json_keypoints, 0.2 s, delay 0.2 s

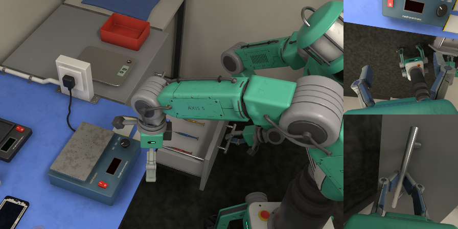R 206 -399 72, 78 -30 -55, 51 -20 83, 4. L 540 83 582, 0 0 -100, 0 -100 0, 116. Base. Camera 548 721 1450, -5 -67 -74, -100 2 5
{"right": {"points": [112.6, -363.0, 138.5, 199.5, -396.9, 62.0, 212.0, -401.8, 82.2]}, "left": {"points": [540.3, 83.2, 702.1, 540.0, 15.5, 581.9, 540.0, 151.5, 582.2]}, "base": [0.0, 0.0, 0.000]}

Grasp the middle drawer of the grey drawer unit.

{"right": {"points": [105.1, -360.8, 141.1, 192.9, -395.0, 66.1, 203.3, -398.9, 82.8]}, "left": {"points": [540.0, 83.1, 702.3, 539.8, 15.6, 582.1, 539.8, 151.6, 582.6]}, "base": [0.0, 0.1, 0.000]}
